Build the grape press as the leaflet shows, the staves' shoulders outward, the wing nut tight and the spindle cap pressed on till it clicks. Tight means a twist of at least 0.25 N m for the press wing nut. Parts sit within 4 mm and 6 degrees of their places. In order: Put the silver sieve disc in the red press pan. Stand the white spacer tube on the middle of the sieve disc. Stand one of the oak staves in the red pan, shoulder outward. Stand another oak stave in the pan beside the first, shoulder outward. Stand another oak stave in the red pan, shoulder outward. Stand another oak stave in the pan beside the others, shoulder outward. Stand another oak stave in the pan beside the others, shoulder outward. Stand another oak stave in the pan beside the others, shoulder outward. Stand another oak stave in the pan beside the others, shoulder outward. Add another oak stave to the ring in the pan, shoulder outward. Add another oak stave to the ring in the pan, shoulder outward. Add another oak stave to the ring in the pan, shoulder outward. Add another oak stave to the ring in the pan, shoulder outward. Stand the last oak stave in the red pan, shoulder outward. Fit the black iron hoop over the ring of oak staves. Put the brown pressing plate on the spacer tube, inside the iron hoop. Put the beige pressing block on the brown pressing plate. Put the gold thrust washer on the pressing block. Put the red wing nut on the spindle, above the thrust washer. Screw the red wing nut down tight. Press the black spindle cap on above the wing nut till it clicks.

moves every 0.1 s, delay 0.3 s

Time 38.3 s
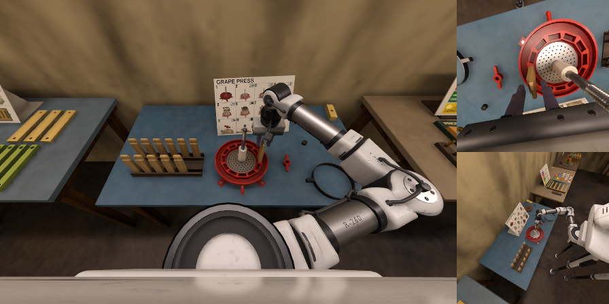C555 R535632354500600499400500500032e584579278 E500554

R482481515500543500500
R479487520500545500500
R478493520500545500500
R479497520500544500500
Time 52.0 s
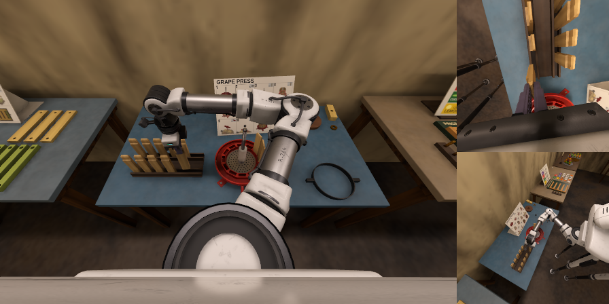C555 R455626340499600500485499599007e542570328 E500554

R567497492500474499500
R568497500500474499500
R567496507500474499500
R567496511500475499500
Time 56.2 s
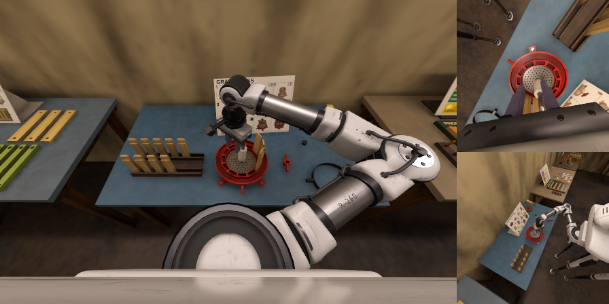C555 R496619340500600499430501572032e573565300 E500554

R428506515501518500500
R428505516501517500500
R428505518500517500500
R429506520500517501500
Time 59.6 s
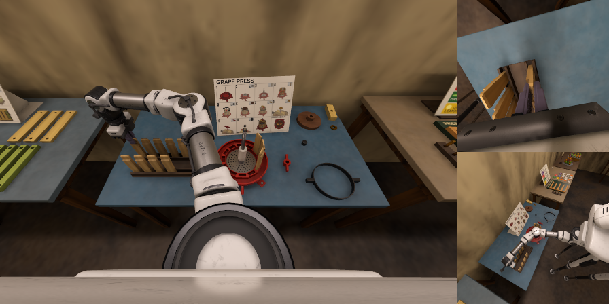C555 R390643366500600500500500600007e474575336 E500554

R502467503500502500500
R503454508500511500500
R504456514500522500500
R504469522500527500500
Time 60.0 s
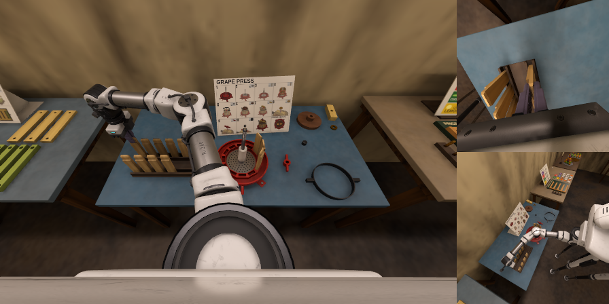C555 R390637366500600500501500600007e475572336 E500554

R509484527500528500500
R525495525500532500500
R543497518500537500500e538499509
R554498509500541500500
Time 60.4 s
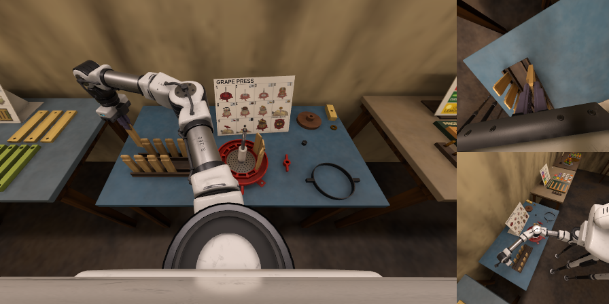C555 R392624374500600500533500594007e474566335 E500554

R556498501500543500500
R555498496500544500500
R555497494500545500500
R555497495499545500500
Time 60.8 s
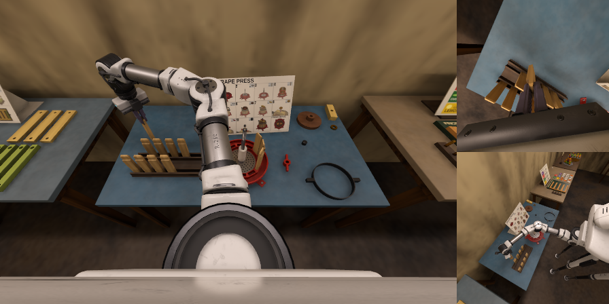C555 R411623379500600500578500563007e492564338 E500554

R555497497499545500500
R554499497499545500500
R553500497499545500500
R552500496499545500500
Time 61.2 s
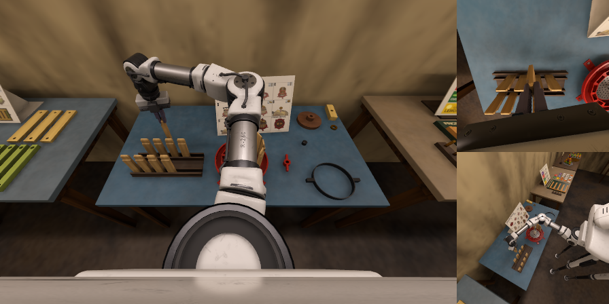C555 R433622377499600500600501506007e515561337 E500554

R551500496499545499500
R552500496500545499500
R554499497500545500500e542494478
R556498497500545500500
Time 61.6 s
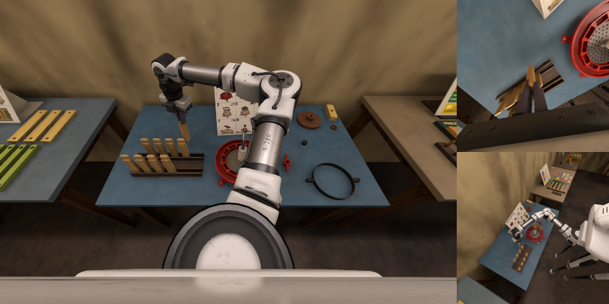C555 R452622376499600500588501453007e529558333 E500554

R556497498499545500500
R558497497499545500500
R560497497500545500500
R563498496500545500500
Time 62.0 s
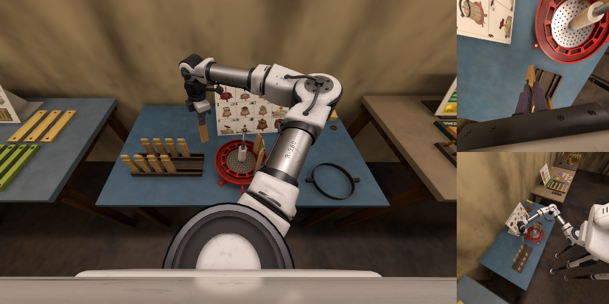C555 R473622375500600501544501410007e545555324 E500554

R564498495500544500500
R566500494499538500500
R566502494500530500500
R554506495500517500500e522503472
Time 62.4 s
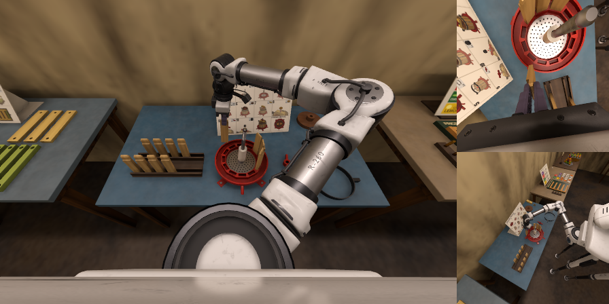C555 R501621373499600501475500403007e563550308 E500554

R538508497e515507482
R519506500
R508503501
hold
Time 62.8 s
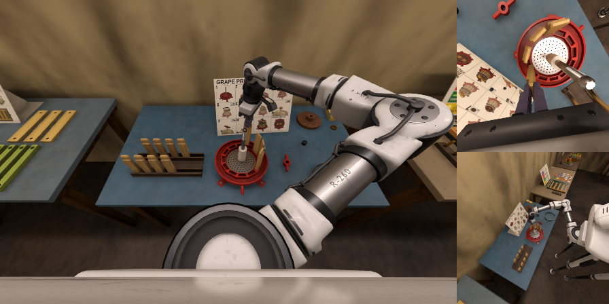C555 R523623371499600501449500414007e572550296 E500554

hold
hold
R499504499499500500500
R499508499
R500511499
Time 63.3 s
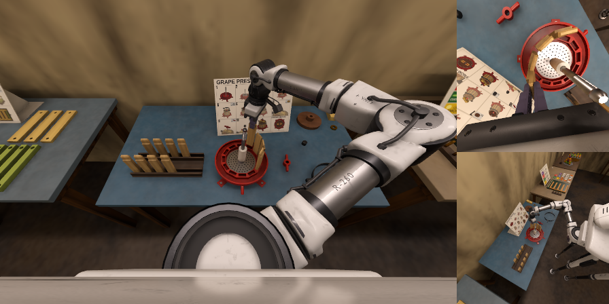C555 R525624371500600501450500414007e573551295 E500554

R501511500
R501512500
R500512501
R499513501
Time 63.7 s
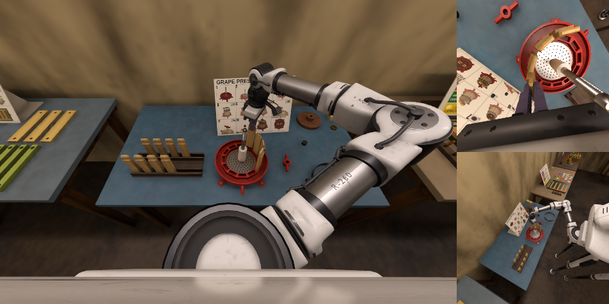C555 R525627371499600500450499414007e573553296 E500554

R499512500
hold
R500502500
R500500500
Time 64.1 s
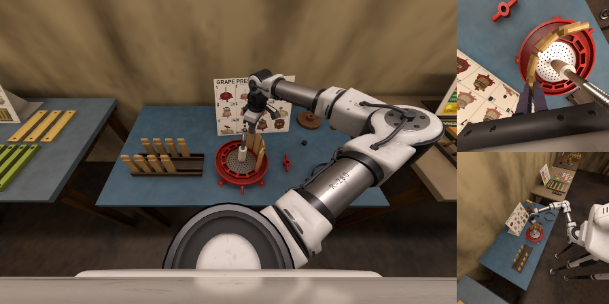C555 R525632371500600500450499414007e573554297 E500554

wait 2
R500499500500500500525
hold
R501499500
R501497500
R500487500
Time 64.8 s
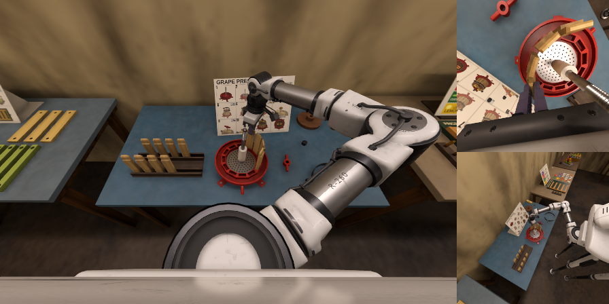C555 R525633371500600500450500414007e573555297 E500554

R496477500
R483476499500497500500
R467483497500494500500
R449491495500490500500
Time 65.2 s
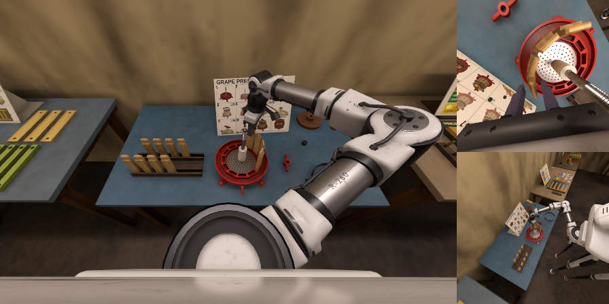C555 R525630371500600500450500414032e573553297 E500554

R438496493500488500500
R432497493500486500500e473500532
R431496494500485500500e470501533
R431496496500485500500e466502534
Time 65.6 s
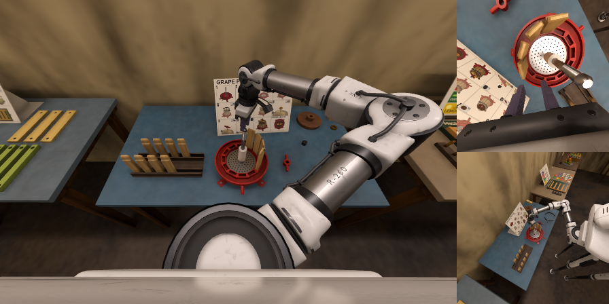C555 R510624370500600500458500409032e566549303 E500554

R431498496500485500500
R431500495500485500500
R432502494500486501500
R434507495500487501500
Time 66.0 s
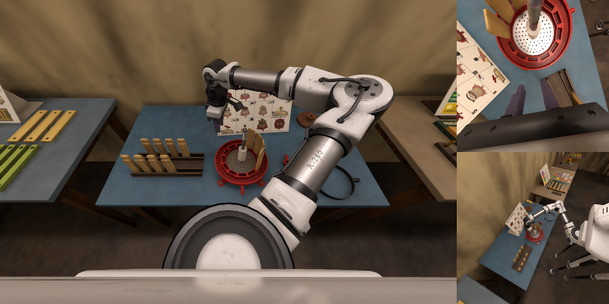C555 R482622368500600500478500403032e553550317 E500554

R438514497500489501500
R452521499500493500500
R470524500
R488517501
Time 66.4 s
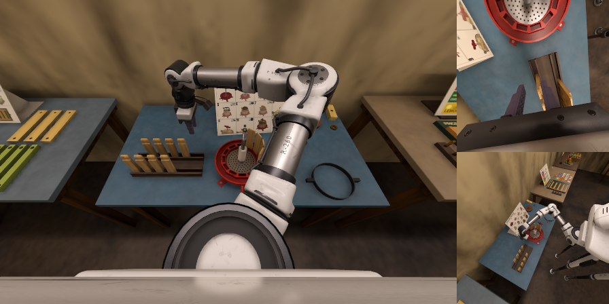C555 R456624366500600500497500400032e534552329 E500554

R497507500
R500500500501500501500
hold
hold
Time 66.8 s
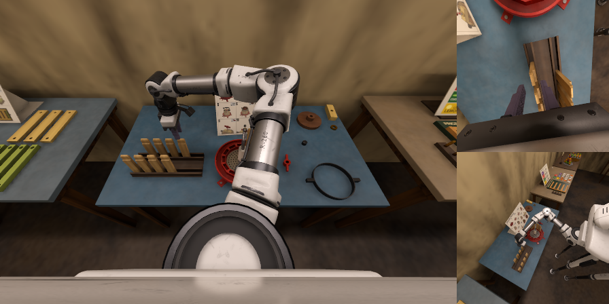C555 R445631365500600500501500400032e527556333 E500554

R502514501
R503527500501501500500
R503531500
R501524500
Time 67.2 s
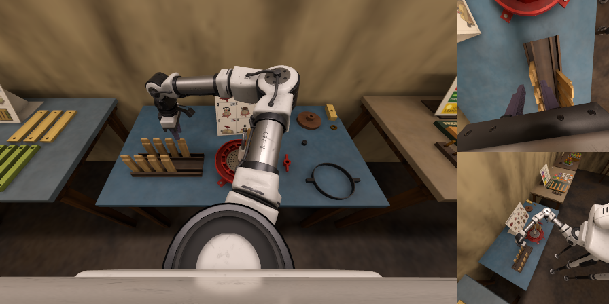C555 R445631365500600500501500400032e527556333 E500554

R500513500
hold
hold
R500500499500500500468
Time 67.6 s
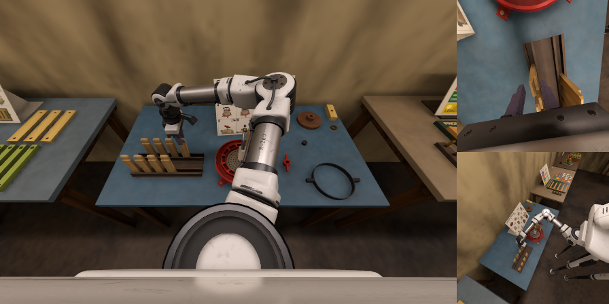C555 R445642366500600501500501400032e527561334 E500554

hold
R500500500
hold
hold
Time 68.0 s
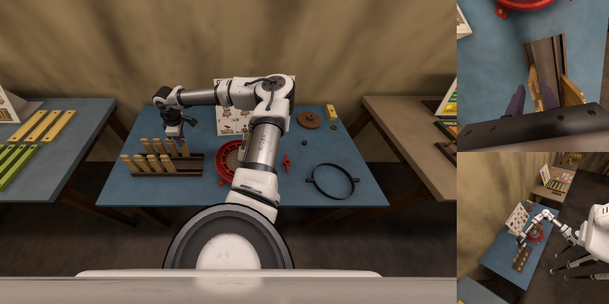C555 R445643365500600501500501400032e527561334 E500554

hold
hold
hold
R501487500
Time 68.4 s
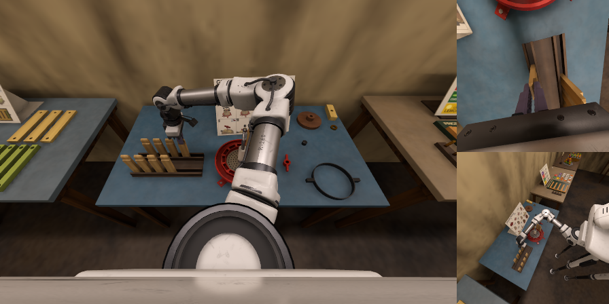C555 R445643365500600501500501400007e527561334 E500554

R502473500e504491497
R508463498500498500500e511485493
R518463494499495500500
R534467488499492500500
R549473482500490500500
R559480479500489500500
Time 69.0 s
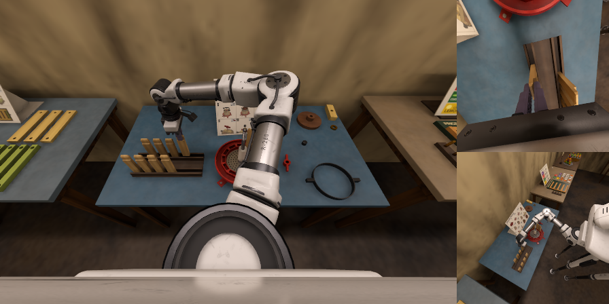C555 R447632365500600501502501400007e532555331 E500554

R561484478499488500500
R560487478499487499500
R559487478499487499500
R560490478499487499500e546501452
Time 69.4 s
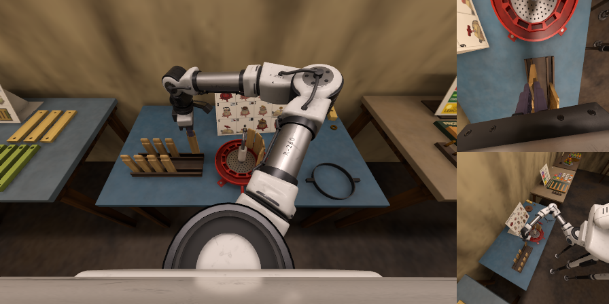C555 R467622358499600501516501401007e551549318 E500554

R562493478499488500500
R564496478500488500500
R564497478500488500500
R561502477500490499500
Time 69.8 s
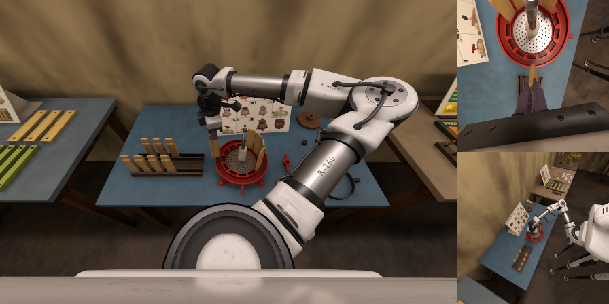C555 R491617349499600500533500406007e570549299 E500554

R555508478499492499500
R540516484499495499500
R525520491
R511515497
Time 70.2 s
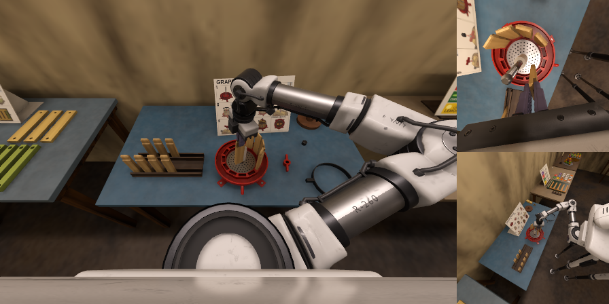C555 R516617340499600501547501412007e582552275 E500554

R503507499
hold
hold
hold
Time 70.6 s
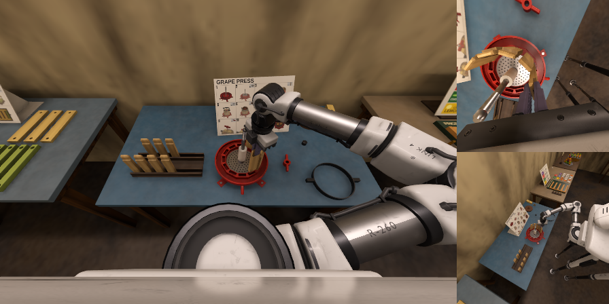C555 R525623337500600500550500413007e585555270 E500554

R500503499
R499508498501499501500e502508498
R499511498e503509497
R500512499e502509499
R500512499
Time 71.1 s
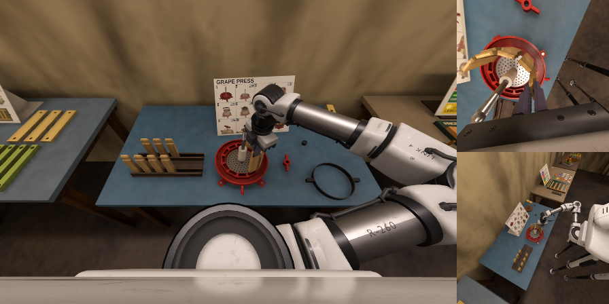C555 R525624337500600500550500413007e585555270 E500554

R500513499
R500512499
R500512499
R500508499
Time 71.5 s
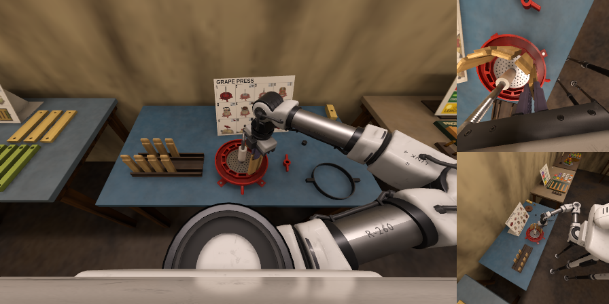C555 R525629336500600501550501414007e586559269 E500554

hold
hold
R500500500499500500525
hold
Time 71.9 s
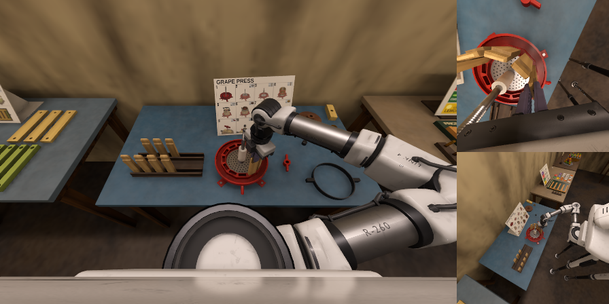C555 R525633336499600501550501414007e586560270 E500554

hold
R500497499
R499484499500499500500
R496470500500496500500
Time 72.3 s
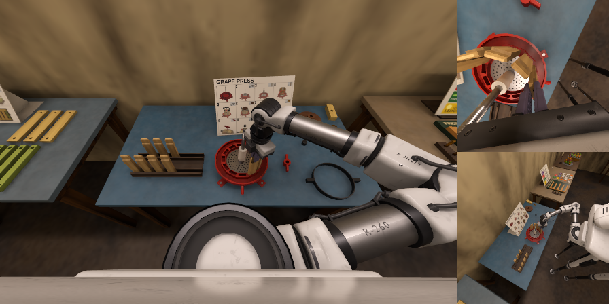C555 R525633336500600500550501414007e586560270 E500554

R483466503500487500500
R468472508500477500500
R450482513499467500500
R437490517499460500500
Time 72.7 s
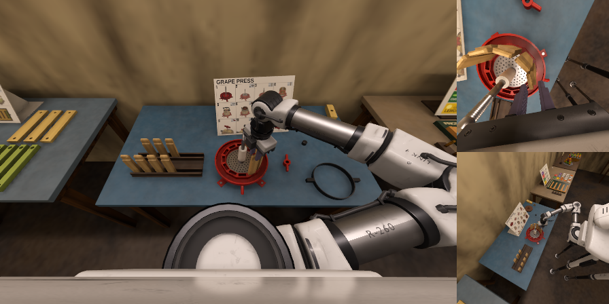C555 R522623336500600501556501417032e585556271 E500554

R431499518500456500500e469507568
R432506518500455500500e464512566
R437510517500455501500
R440509516500455501500
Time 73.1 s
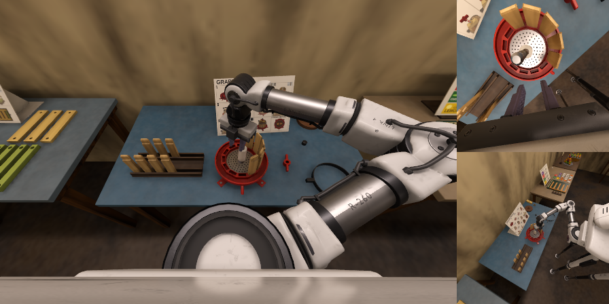C555 R499618342500600500590500456032e575554293 E500554

R440506515501455501500
R438504515501454500500
R437504516501454500500
R436506516500455500500
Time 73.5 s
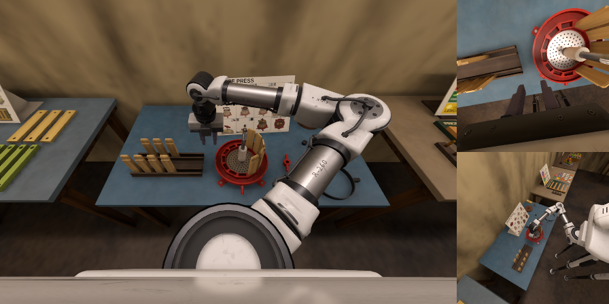C555 R475622348500600499598500518032e559559315 E500554

R434508516500455501500
R432509517500455501500
R431508518501455501500
R430507517501457500500
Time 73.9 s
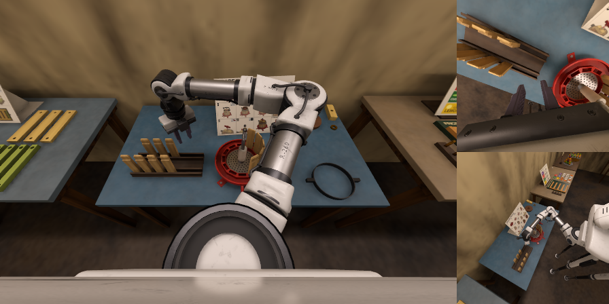C555 R449624354500600499569501573032e536562331 E500554

R431507517501462500500
R435509517501470501500
R448513514501482501500
R463515509
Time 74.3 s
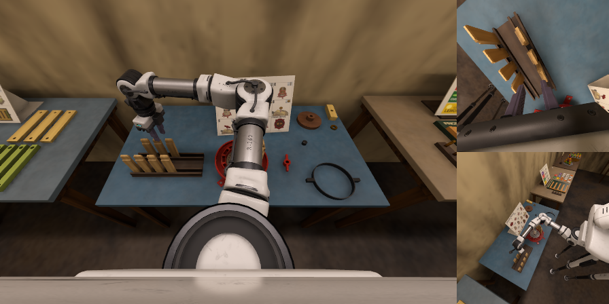C555 R421627361501600499516501599032e508566339 E500554

R481511505
R493504503
hold
hold
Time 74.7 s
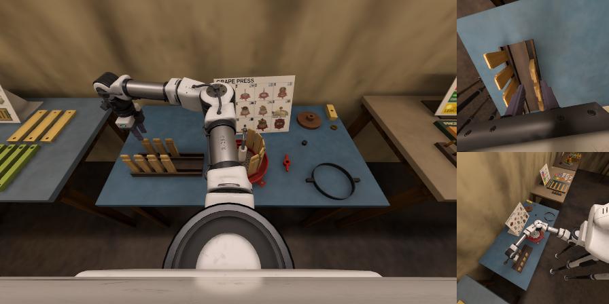C555 R404632365501600500500500600032e491570339 E500554

hold
R499513501
R498524502500500501500
R498528502
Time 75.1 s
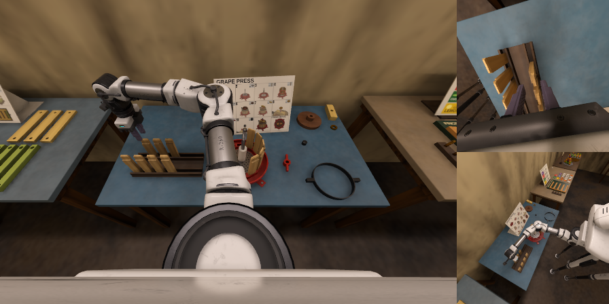C555 R404632365500600500500500600032e491570339 E500554

R500520502
R500511501
hold
hold
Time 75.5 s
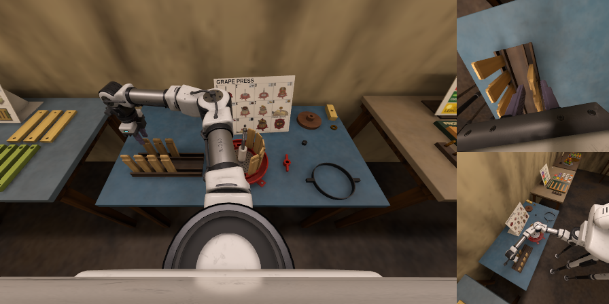C555 R404641366500600500500500600032e490574339 E500554

R501500500500500500468
hold
hold
hold
hold
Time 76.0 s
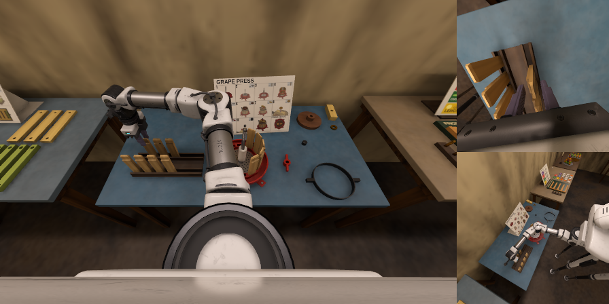C555 R404642366500600500500500600032e490575339 E500554

hold
hold
hold
hold
